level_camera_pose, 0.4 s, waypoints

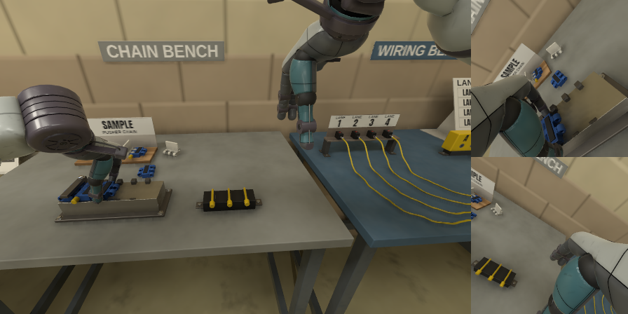R 112 136 372, 0 100 0, -3 0 100, 119, tips 21 -14 152, 30 130 154, 6 130 155. L -337 328 431, -28 96 -2, 8 1 -100, 37, tips 21 -18 153, 22 -95 155, 9 -56 79. Base. Camera 1249, 0 49 87, 100 0 0
R528534343500600500497500600119t500500500i500500500m500500500 L416582358472596498508501400037t500500500i500500500m500500500 B500500500

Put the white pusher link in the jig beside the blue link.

L417573364477597497517501401044t500505500i500495500m500502510
